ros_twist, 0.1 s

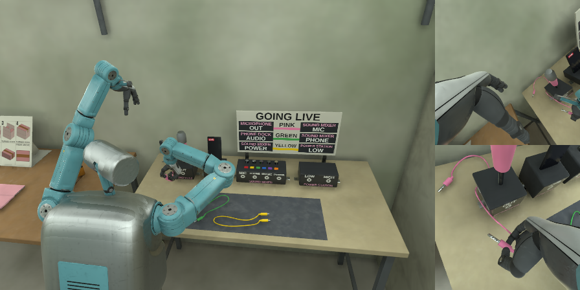R 524 -77 66, -12 64 -76, 39 -67 -63, 1, tips 18 35 106, 18 57 108, 6 45 63. L 542 30 446, 0 0 -100, -100 0 0, 96, tips 15 12 123, 21 -106 124, 4 -106 125. Base. Camera -618 -588 967, 84 17 -51, 17 -98 -6

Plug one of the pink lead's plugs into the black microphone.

right_twist: {linear: {x: -0.016, y: -0.110, z: -0.054}, angular: {x: 0.62, y: 0.23, z: -1.05}}
right_gripper: {position: 0.000}
right_thumb: {thumb_x: -0.008, thumb_y: 0.015, thumb_z: -0.011}
right_index: {index_x: 0.001, index_y: -0.012, index_z: -0.006}
right_middle: {middle_x: 0.000, middle_y: 0.000, middle_z: 0.000}
left_twist: {linear: {x: 0.000, y: 0.000, z: 0.000}, angular: {x: 0.00, y: 0.00, z: 0.00}}
left_gripper: {position: 0.096}
left_thumb: {thumb_x: 0.000, thumb_y: 0.000, thumb_z: 0.000}
left_index: {index_x: 0.000, index_y: 0.000, index_z: 0.000}
left_middle: {middle_x: 0.000, middle_y: 0.000, middle_z: 0.000}
cmd_vel: {linear: {x: 0.000, y: 0.000}, angular: {z: 0.00}}
